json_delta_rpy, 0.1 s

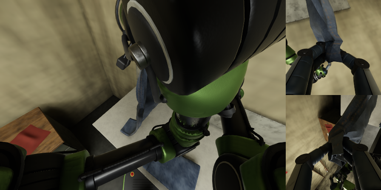R 648 -229 896, 1 72 -69, -46 -61 -64, 0, tips 0 -7 145, 12 5 148, -12 5 147. L 397 -34 897, 81 -19 -55, 47 76 44, 0, tips 0 5 145, 12 -7 147, -12 -7 148. Base. Head 0 49. Camera 108 -11 1002, 66 1 -75, 0 -100 -1

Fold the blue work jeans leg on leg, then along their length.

{"base": {"forward": -4.0, "left": -5.0, "turn_left": 0.0}}
